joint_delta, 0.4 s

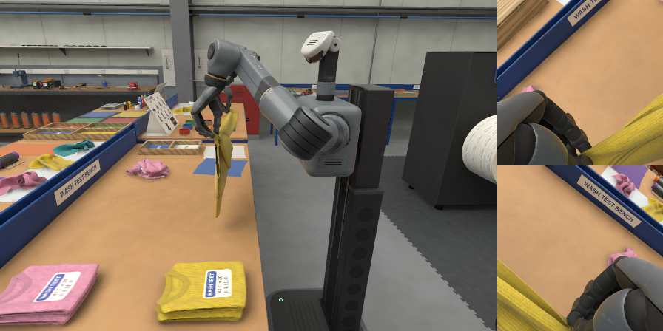R joints 62 82 -16 135 107 -111 74, 399 -194 384, -34 3 -94, 94 -7 -34, 0, tips 16 48 120, 24 54 124, 6 59 125, -13 51 121. L joints 73 83 -31 129 105 -104 62, 433 185 383, -34 3 -94, -94 7 34, 0, tips 19 -44 121, 25 -59 125, 6 -56 124, -13 -51 121. Torso joints 649. Base. Camera 375 1086 606, -5 -94 -35, -100 5 1

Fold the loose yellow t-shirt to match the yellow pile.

R504530465510494542489500t504520489i499486493m500489495r500500500 L479508497514483524498500t503475487i498520491m500510495r500499500 B500500500
